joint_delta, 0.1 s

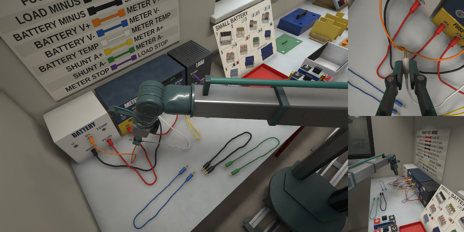R joints 41 93 174 174 -2 -72 7, 716 -589 147, 25 -26 -93, -74 -68 -1, 11. Torso joints 680. Base. Camera 789 -233 700, -33 -51 -80, -79 61 -6

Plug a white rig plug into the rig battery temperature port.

R487504534534424476715489 B500500500
